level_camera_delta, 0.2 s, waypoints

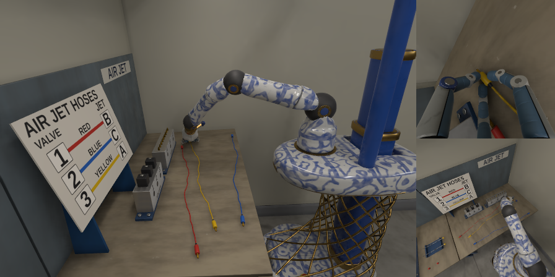R -143 559 1251, -14 70 70, 12 72 -69, 18, tips 0 -19 147, 16 2 145, -16 2 145. Base. Camera 572, -3 41 91, 100 6 0

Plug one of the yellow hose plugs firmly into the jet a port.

R500513503499500499493t500506500i495504501m505503501 B500500500
